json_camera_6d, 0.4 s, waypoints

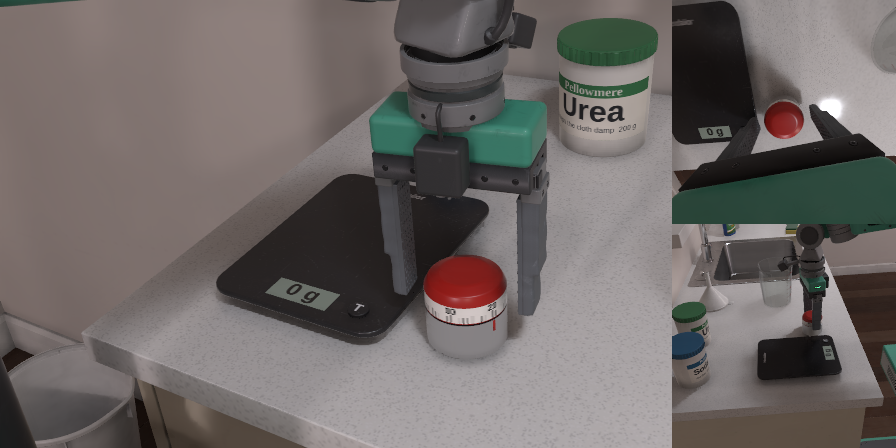R 97 45 676, 11 85 52, 90 13 -41, 85. Camera 1359, -11 -85 -52
{"arm": {"position": [0.097, 0.045, 0.676], "rotation": [0.415, -0.512, 0.752, 0.903, 0.128, -0.411], "gripper": 0.085}}

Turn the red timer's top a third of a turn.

{"arm": {"position": [0.090, -0.004, 0.646], "rotation": [0.413, -0.513, 0.753, 0.904, 0.127, -0.409], "gripper": 0.085}}
